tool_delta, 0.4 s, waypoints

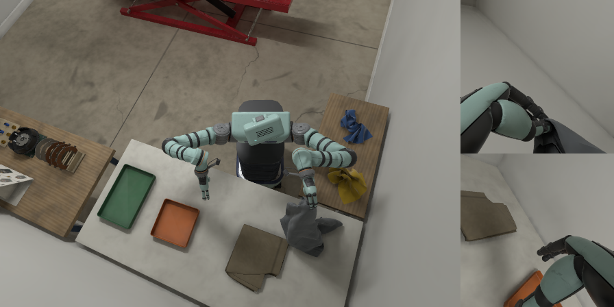R -236 1246 298, 0 100 0, -5 0 -100, 81, tips 13 -10 103, 18 89 104, 3 89 105. L 222 1090 178, 14 64 -75, -13 77 63, 0, tips 14 -34 105, 17 -45 105, 3 -38 106. Base. Camera 1580, -9 93 36, 99 10 0

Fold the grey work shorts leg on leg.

R500500500500500500500 L517478474509504505500t504465480i498520489m502511493 B500500500
